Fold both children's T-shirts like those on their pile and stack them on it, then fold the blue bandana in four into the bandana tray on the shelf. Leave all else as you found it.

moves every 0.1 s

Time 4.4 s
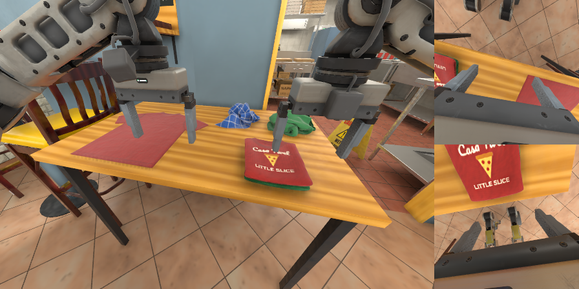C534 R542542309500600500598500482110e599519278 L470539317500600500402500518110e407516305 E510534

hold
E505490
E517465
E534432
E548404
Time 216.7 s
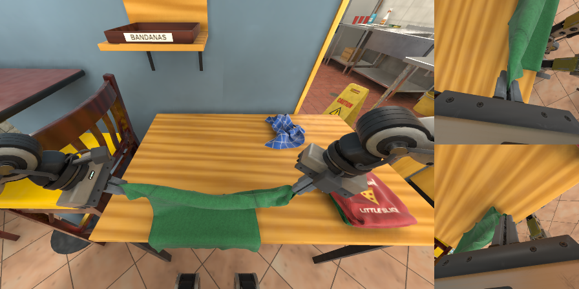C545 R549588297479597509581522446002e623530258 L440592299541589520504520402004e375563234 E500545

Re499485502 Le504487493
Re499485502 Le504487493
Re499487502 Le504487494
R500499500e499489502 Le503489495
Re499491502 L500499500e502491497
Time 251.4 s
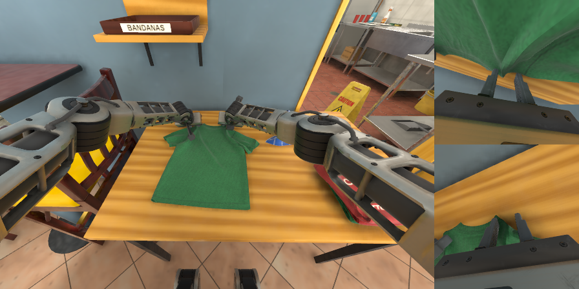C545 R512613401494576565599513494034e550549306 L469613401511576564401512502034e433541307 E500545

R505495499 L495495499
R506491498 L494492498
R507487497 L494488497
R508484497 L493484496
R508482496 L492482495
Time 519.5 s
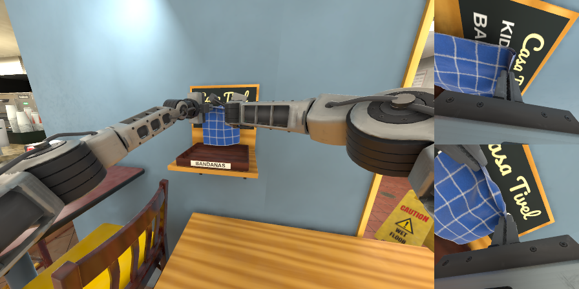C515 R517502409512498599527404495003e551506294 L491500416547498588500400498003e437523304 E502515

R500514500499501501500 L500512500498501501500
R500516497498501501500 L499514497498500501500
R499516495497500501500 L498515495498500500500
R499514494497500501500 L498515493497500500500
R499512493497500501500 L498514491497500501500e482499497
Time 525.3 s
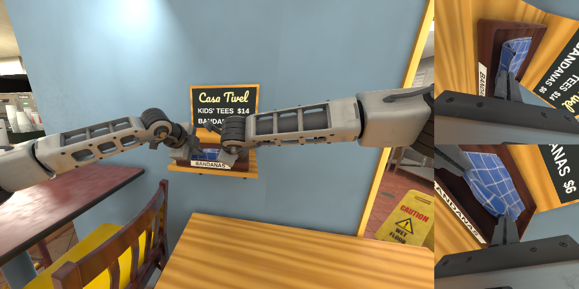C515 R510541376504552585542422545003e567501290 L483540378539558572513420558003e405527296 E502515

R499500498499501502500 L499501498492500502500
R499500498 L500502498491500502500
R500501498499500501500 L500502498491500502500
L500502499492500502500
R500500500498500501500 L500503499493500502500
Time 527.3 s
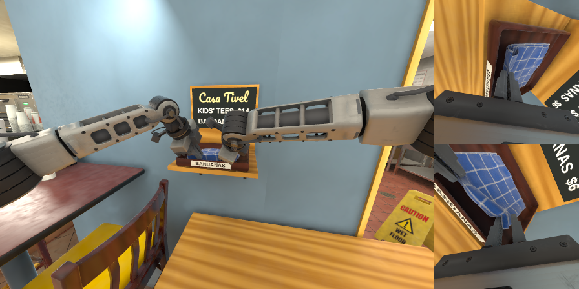C515 R510540376503556583545425548018e568501290 L483543376535577554517438577003e414523299 E502515

R505497498500500500503
R508497498
R510497497
R512497496
R514496495500500500503
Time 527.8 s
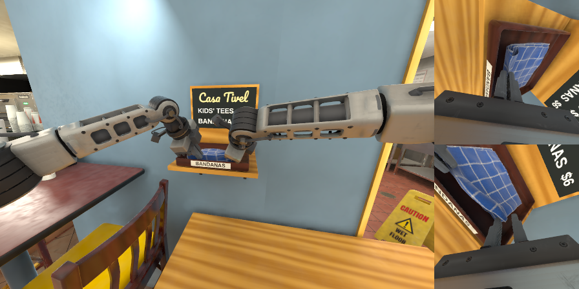C515 R515538374503556583545425549024e572500288 L482543376535577554517438577003e414523299 E502515

R515496494
R515496494
R509498497
R503500499
hold
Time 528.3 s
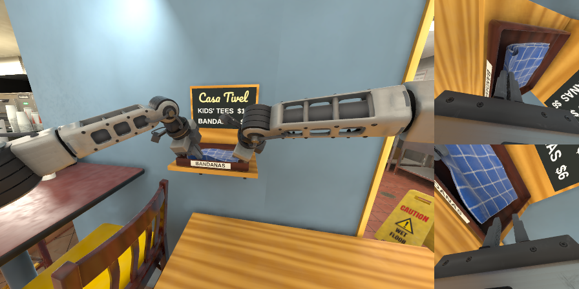C515 R520537372503556583545425549024e577500286 L482543376535577554517438577003e414523299 E502515

R500500500
hold
R500499500500500500504 L500500500500500500503
R500497499501500500500 L500500501
R500496497502500500500 L500500502500500500505
R500494495503500499500 L501500503
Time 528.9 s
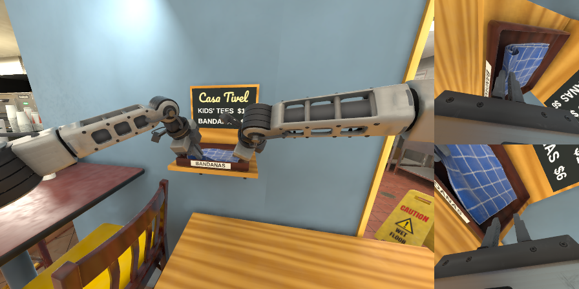C515 R520536372503555584545424548028e578499285 L482543377535577554517438577007e414523299 E502515

R500493493504500499500 L501500503500500500506
R500494491504500499500 L501499501
R500494490503500499503 L500498500500500500504
R500493488504501499500 L500497500
R501491486505501499507 L499496499
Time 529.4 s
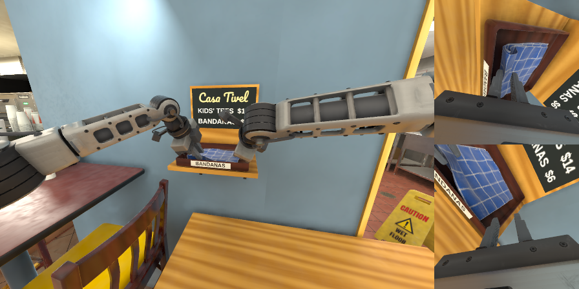C515 R520532367505548587543420542031e579497282 L483542377535577554517438577017e415523299 E502515

R503492482506500499500 L498493497
R506491478507500499503 L496490495500500500504
R509492475507500499500 L495488494
R510493475506500499507 L495487495
R512496476505501500500 L497488497
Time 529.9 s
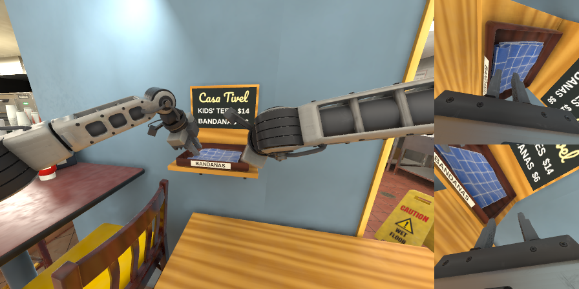C515 R524528355505537593542415532045e586494276 L481537375535577554517438577021e414520298 E502515

R513498477503502503509 L499489498499500500504
R514500478500503505500 L501490499
R514500479499504507508 L502490500
R514500479498504507500 L503491501499500501500
R515500480498504507507 L504492502499500501503
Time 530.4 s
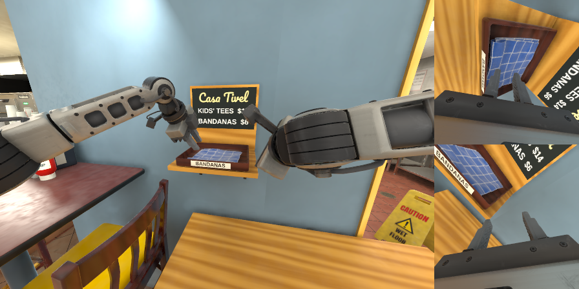C515 R531527343507536593551419528062e595494269 L481531375534578553517439578025e416517298 E502515

R516501482499504507500 L505493502499500500500
R515501483499503506506 L504494502
R515502485498503505500 L504494503
R515502487499503505505 L504495504499500500500
R513502489499502505500 L504496504
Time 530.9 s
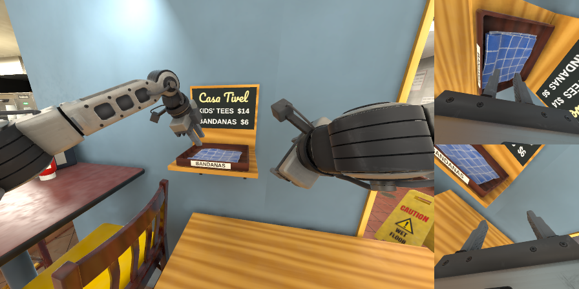C515 R539528334508539592562426526080e603498263 L484528376535578552517441579028e421515299 E502515

R511501491499502504500 L504497503500500500505
R506500495
R502500498 L500499501
L499500501500499500497
hold
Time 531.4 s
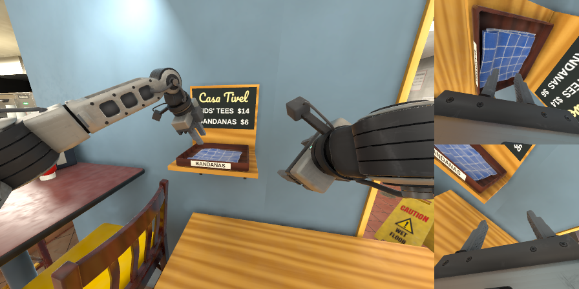C515 R542528331509540591565428526080e607499260 L484527377534578552517441579030e423515299 E502515

hold
hold
R500500500500500500504 L499500499500500500508
L496497494501500500500
R500500500500500500505 L493493489503500500511
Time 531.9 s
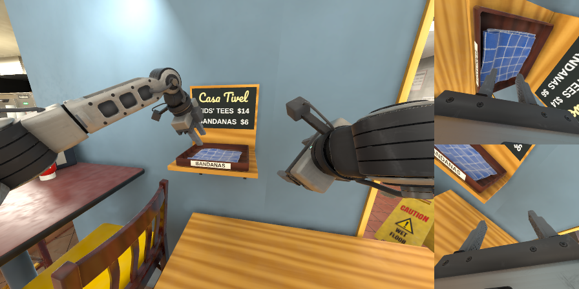C515 R543528331509540591565428526084e606499260 L484527376534578552517440578038e421514299 E502515

L489490483504500499500e476496489
R499500500500500500506 L486490479505500499514
L484491477505501499500
R500500500500500500506 L483493476506501499514
L482496475506500498500
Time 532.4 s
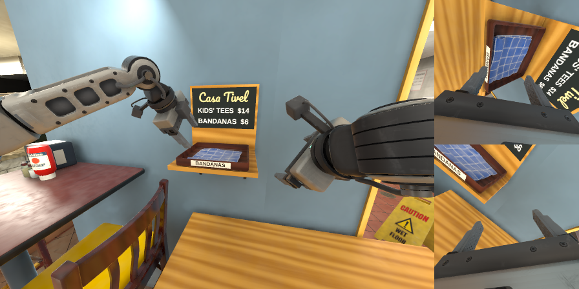C515 R542528331508540591565428526101e606499260 L476522365536572560516433572077e406514292 E502515

R500500500500500500504 L481499473506500498513
R500500500 L480501473506500499500
R500500500500500500503 L479503473505500499512
L479504475505500499500
L480506477505500499508
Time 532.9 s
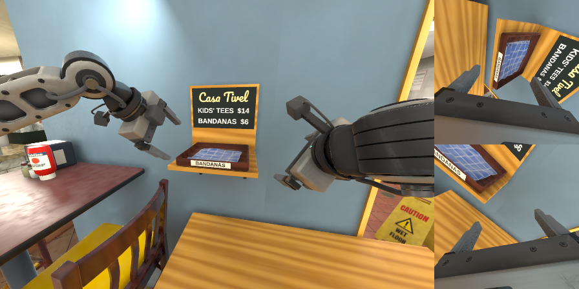C515 R542528331508540591565428526108e607499260 L465522350537564568514424564102e389519280 E502515

L483508480504501499500
L487507483503501499500
L493504490
hold
hold
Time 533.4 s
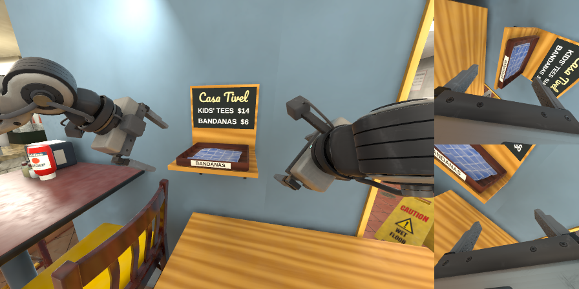C515 R542528331508540591565428526108e607499260 L460525343539560570513421560110e382523273 E502515

hold
E498501
E483510
E454525
E419544
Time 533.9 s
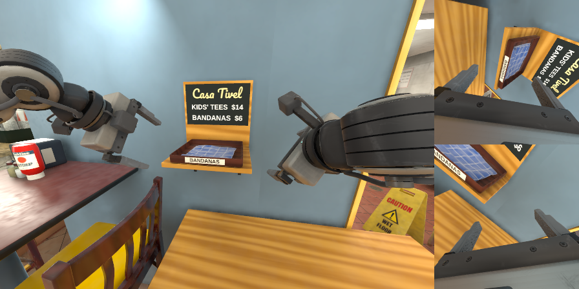C517 R536527334502540591563428530108e604499267 L452524341534560573509421561110e379523265 E498517

E390560
E372569
E371570
E385562
E414546
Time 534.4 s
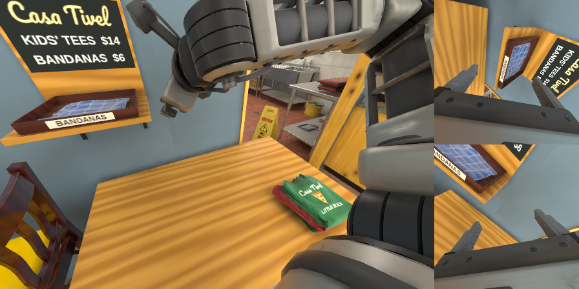C537 R466520338448540575533428561108e561491324 L394517295485560579472421555110e380515191 E462537

E450527
hold
hold
hold
hold
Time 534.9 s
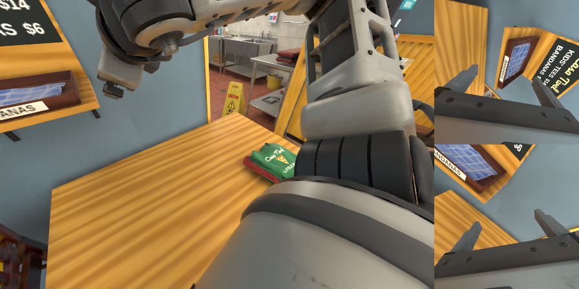C542 R447518332436540565522428566108e543489335 L385515277471560575463421549110e388513172 E452542

hold
hold
hold
hold
hold
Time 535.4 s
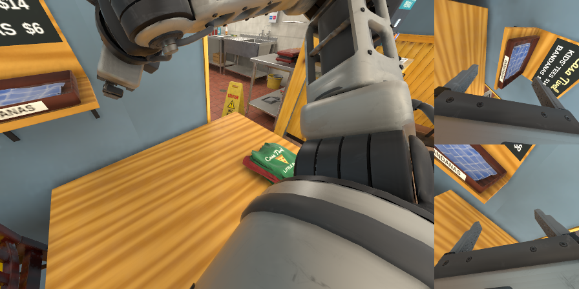C542 R447518332436540565522428566108e543489335 L385515277471560575463421549110e388513172 E452542

hold
hold
hold
hold
hold
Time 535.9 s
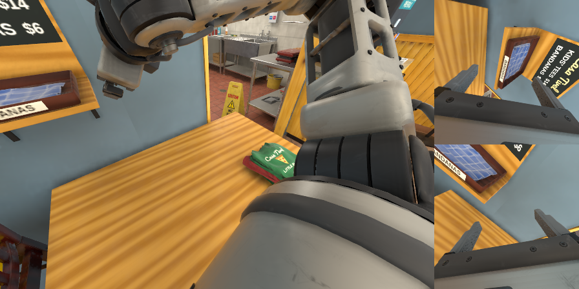C542 R447518332436540565522428566108e543489335 L385515277471560575463421549110e388513172 E452542

done
